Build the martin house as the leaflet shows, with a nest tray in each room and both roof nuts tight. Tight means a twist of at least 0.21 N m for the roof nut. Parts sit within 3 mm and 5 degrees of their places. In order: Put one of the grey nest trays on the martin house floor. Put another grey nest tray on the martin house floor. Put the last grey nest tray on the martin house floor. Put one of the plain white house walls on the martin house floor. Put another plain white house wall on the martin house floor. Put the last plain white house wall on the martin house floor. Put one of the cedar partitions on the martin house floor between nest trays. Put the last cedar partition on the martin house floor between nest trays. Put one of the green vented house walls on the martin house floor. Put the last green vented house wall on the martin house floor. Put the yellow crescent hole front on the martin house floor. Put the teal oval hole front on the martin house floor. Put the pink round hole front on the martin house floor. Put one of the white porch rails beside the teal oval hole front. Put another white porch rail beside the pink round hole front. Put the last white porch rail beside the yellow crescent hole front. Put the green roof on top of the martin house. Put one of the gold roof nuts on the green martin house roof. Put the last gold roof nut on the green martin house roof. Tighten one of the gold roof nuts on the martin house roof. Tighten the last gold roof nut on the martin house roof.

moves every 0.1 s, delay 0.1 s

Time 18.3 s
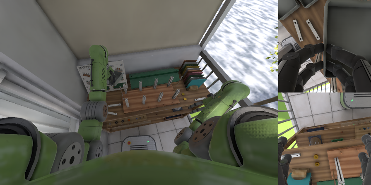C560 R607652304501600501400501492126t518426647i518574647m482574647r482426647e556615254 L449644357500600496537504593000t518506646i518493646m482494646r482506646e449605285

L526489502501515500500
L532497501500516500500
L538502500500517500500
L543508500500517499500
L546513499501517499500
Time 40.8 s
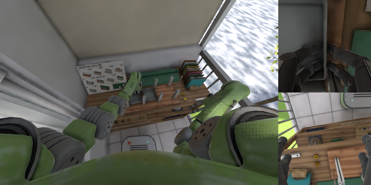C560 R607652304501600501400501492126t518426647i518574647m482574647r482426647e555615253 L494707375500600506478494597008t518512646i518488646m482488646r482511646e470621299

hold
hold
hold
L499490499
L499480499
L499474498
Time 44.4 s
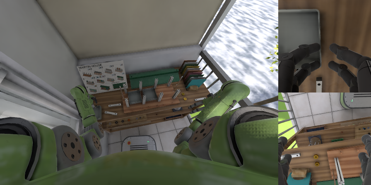C560 R607652304501600501400501492126t518426647i518574647m482574647r482426647e556615254 L397702336500600506481494598015t518516646i518484646m482485646r482515646e437639265

hold
L500499499
hold
hold
L501499499
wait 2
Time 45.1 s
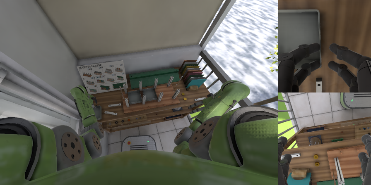C560 R607652304501600501400501492126t518426647i518574647m482574647r482426647e556615254 L397702336500600506480494598015t518516646i518484646m482485646r482515646e437639265

hold
L503502497500498500500
L506504496501497500500
L507507496501498500500
L505509497500498500500
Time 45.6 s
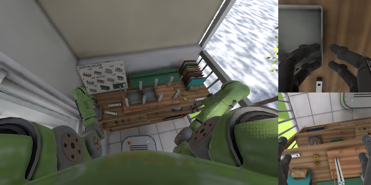C560 R607652304501600501400501492126t518426647i518574647m482574647r482426647e556615254 L399703335500600507478493597015t518516646i518484646m482485646r482515646e438640264

L502512498
L500513499
L500512499
L500511499
L500506499
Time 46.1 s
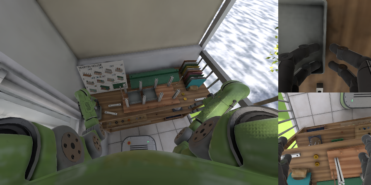C560 R607652304501600501400501492126t518426647i518574647m482574647r482426647e556615254 L400710335500600506476494597015t518516646i518484646m482485646r482515646e439641263

hold
hold
Lt500498500i500501500m500502500r500499500
Lt500495500i500504500m500504500r500497500
hold
Lt500495500m500504500r500496500
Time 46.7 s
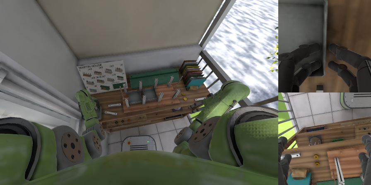C560 R607652304501600501400501492126t518426647i518574647m482574647r482426647e556615254 L400711335500600507476494597010t518512646i518486646m482487646r482514646e439641263

Lt500496500i500504500m500504500
Lt500496500m500504500r500496500
Lt500496500i500504500m500504500
Lt500501500i500504500m500499500r500496500
Lt500501500i500501501m500499500r500496501
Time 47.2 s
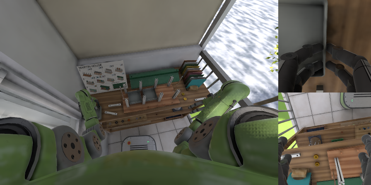C560 R607652304501600501400501492126t518426647i518574647m482574647r482426647e556615254 L400711335500600507477494597001t518507647i518491646m482491647r482509646e439641263

Li500499500r500499501
L501499499t500489496i500513494m500514494r500489494
L501495499t500481490i500525485m500526486r500476485
L500489499t500476485i500533478m500534478r500468478
L500485500t500477486m500532479r500470480
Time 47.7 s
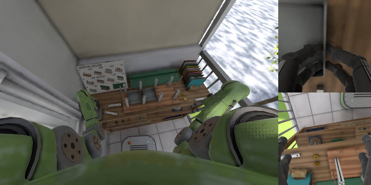C560 R607652304501600501400501492126t518426647i518574647m482574647r482426647e556615254 L400709335500600507476494597000t518506646i518492646m482493646r482506646e439641263

L500486500
L500491500
L500496499
hold
hold
